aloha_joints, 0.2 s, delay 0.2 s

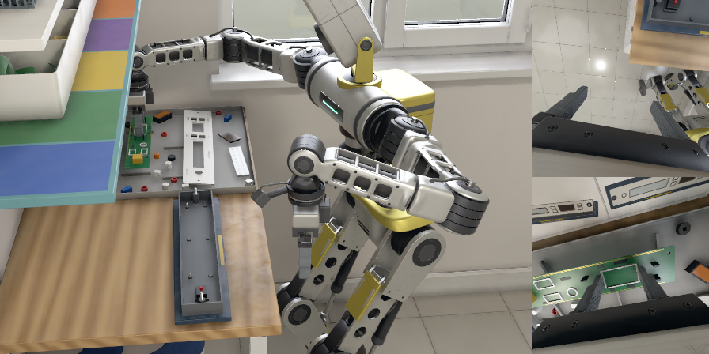R joints 77 73 -76 74 85 -91 18, 445 -518 68, 0 -1 -100, -30 -95 0, 60. L joints 111 80 -91 111 -79 107 -172, 358 380 199, 0 0 -100, -42 -91 0, 110. Torso joints 358. Base. Camera 894 1469 1075, -33 -80 -51, -92 39 -1
[1.941, 1.392, -1.583, 1.934, -1.376, 1.876, -3.007, 1.00, 1.349, 1.267, -1.318, 1.288, 1.491, -1.586, 0.320, 0.55, 0.358, 0.000, 0.000, 0.000]

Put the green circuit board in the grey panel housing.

[1.941, 1.393, -1.583, 1.935, -1.376, 1.876, -3.007, 1.00, 1.359, 1.291, -1.307, 1.323, 1.498, -1.610, 0.331, 0.46, 0.358, 0.000, 0.000, 0.000]
